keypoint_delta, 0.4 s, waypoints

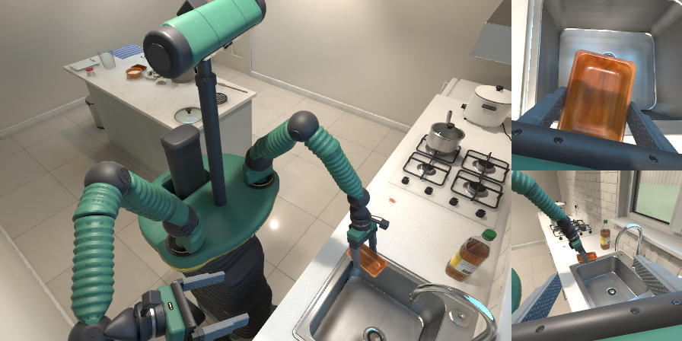R -55 637 289, 86 31 41, 48 -19 -86, 110. L 404 972 592, 24 93 -29, -77 0 -63, 88. Base. Camera 2054, 0 68 74, 100 0 0

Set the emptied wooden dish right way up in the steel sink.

R501500500500501499500500499 L577610457526500506492499505 B500500500
